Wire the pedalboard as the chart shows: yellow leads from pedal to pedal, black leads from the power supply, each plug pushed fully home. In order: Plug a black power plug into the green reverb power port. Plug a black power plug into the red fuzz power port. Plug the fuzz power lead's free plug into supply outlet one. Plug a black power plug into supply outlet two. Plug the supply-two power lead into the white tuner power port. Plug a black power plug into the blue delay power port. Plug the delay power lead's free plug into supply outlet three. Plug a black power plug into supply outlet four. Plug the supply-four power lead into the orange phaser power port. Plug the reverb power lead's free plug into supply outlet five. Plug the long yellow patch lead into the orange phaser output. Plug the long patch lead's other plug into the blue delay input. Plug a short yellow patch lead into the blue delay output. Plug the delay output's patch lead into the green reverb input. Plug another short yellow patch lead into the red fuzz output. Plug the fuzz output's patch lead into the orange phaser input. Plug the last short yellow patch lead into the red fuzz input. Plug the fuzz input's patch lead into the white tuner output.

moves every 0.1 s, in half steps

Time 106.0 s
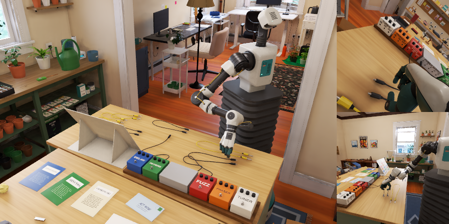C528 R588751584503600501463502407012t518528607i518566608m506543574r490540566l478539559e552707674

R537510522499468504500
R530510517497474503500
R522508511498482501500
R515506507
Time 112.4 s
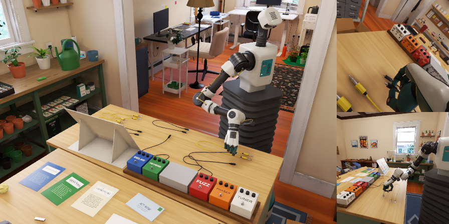C528 R593751587500600500477500403001t518535606i518556608m507545563r490542556l478542551e556711680

R495500494500508500500t501508496
R487498488500516500500i502492495
R480498482500522500500
R476496476500528500500
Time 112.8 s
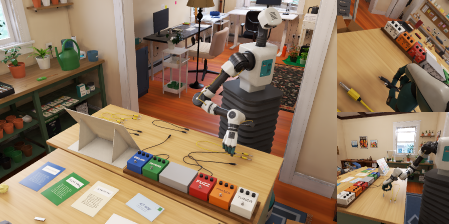C528 R590750585500600500468500405000t518535606i520556608m507545563r490543556l478542551e556710677

R472496475499534502500
R471494472499536502500
R468492474500536500500
R468492474500534500500
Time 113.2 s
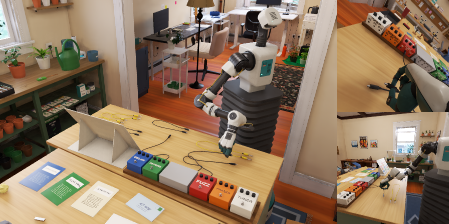C528 R583749580500600500445500417000t518535606i520556608m507545563r490543556l478542551e557711672

R468492474499536502500
R468494474499536502500
R470492474500536500500
R468494476500534500500
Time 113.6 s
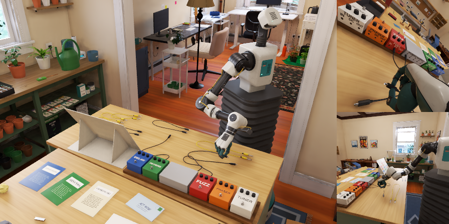C528 R577747575500600500426500433000t518535606i520556608m507545563r490543556l478542551e560712665

R468494476500536500500
R466494475500536500500
R466494475500536500500
R465496479500534500500
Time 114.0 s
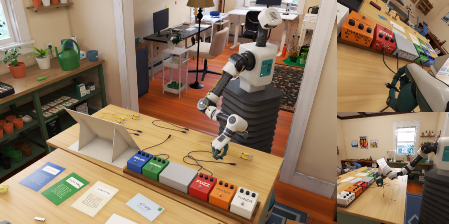C528 R570746570501600500412501452000t518535606i520556608m507545563r490543556l478542551e562711658

R463498483500534500500
R460498486501534498500
R457500489501536496500
R456502493500536494500
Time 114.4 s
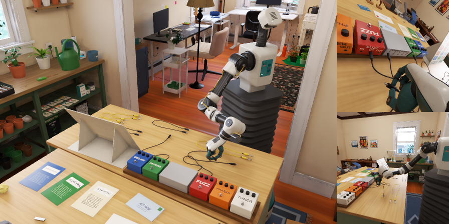C528 R561745567503600500403503475000t518535606i520556608m507545563r490543556l478542551e562708652

R456504495500534494500
R454504494500534494500
R456502495502534494500t502507497
R456504495502534494500
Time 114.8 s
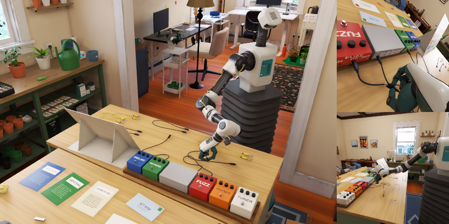C528 R553746566508600499400508498000t518535606i520556608m507545563r490543556l478542551e558704647

R456504495500534494500
R455506497498534491500
R459506496499532489500
R464508495498530487500
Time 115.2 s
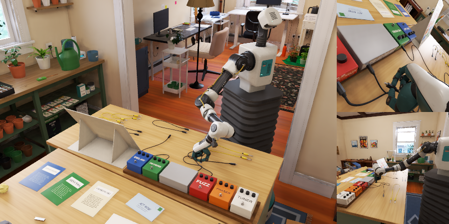C528 R544747565514599496403514520000t519535606i520556608m507545563r490543556l478542551e556699644

R469510493496528484500
R474512490493526481500
R476514489494526479500
R478518483492524477500
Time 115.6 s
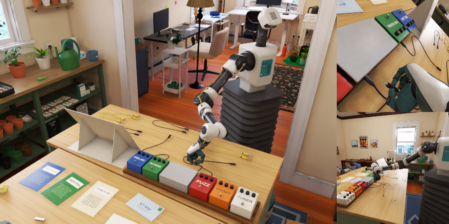C528 R539749562525596489411528536000t519535606i520556608m507545563r490543556l478542551e554695641

R477520479490524476500
R480520477490520478500
R482518476491518481500
R487514481494512486500
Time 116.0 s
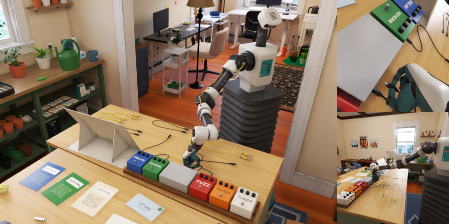C528 R535753557537590479422543546000t519535606i520556608m507545563r490543556l478542551e556692636

R493510489494508492500
R499504498497504497500
hold
R501500502
hold
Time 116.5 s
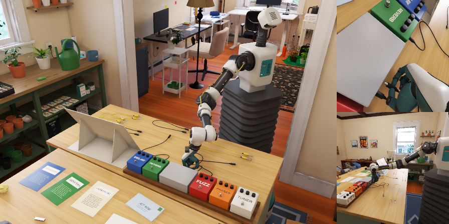C528 R534754555539589477424545547000t519535606i520556608m507545563r490543556l478542551e557692634

hold
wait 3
R501498504
hold
hold
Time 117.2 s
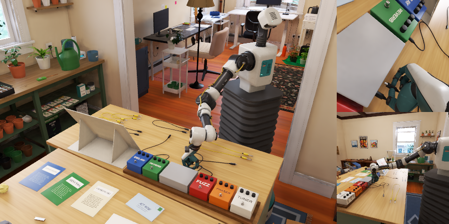C528 R534753556539589477424545547000t519535606i520556608m507545563r490543556l478542551e556692635

R501500502
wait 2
R500500500
R501500498
R499500496500502500500
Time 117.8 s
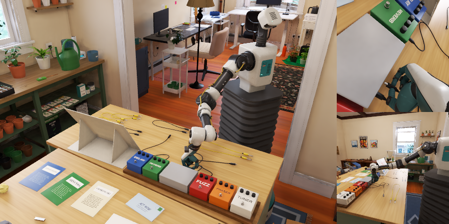C528 R534753555539589477424545547000t519535606i520556608m507545563r490543556l478542551e557692634

R499500496
R497500497500502500500
R499502498
R499500498
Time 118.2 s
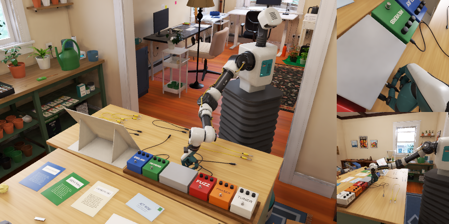C528 R533753554539589476425546548000t519535606i520556608m507545563r490543556l478542551e559692632

R499500498
R499500498
R501500498
R501500498
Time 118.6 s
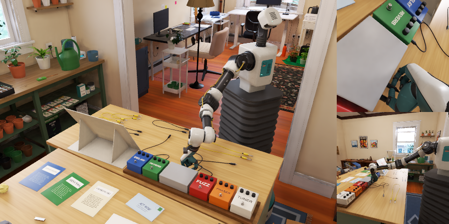C528 R533754553539589477425546548000t519535606i520556608m507545563r490543556l478542551e560692630

R499500496
R499500498
hold
hold
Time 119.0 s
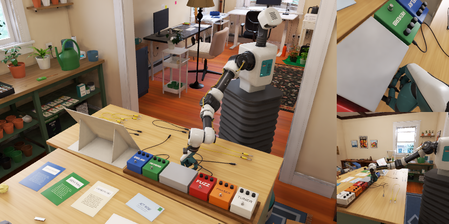C528 R532754552539589477425546548000t519535606i520556608m507545563r490543556l478542551e562691629

R500498500
R499498498
R497498495
R497500495
